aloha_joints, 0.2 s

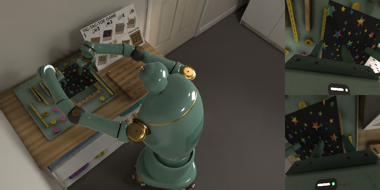R joints 123 -11 -86 36 -116 103 26, 696 77 84, 14 21 -97, -17 -96 -23, 58. L joints 122 29 -86 47 141 -115 47, 728 250 84, 6 -24 -97, -21 -95 23, 57. Torso joints 101. Base. Camera -136 663 1386, 29 -44 -85, -79 -61 5
[2.137, 0.499, -1.508, 0.827, 2.466, -2.010, 0.825, 0.52, 2.153, -0.189, -1.494, 0.623, -2.022, 1.802, 0.454, 0.53, 0.101, 0.000, 0.000, 0.000]

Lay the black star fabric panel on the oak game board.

[2.136, 0.567, -1.508, 0.970, 2.475, -1.986, 0.881, 0.51, 2.146, -0.118, -1.479, 0.802, -2.029, 1.789, 0.562, 0.52, 0.101, 0.000, 0.000, 0.000]
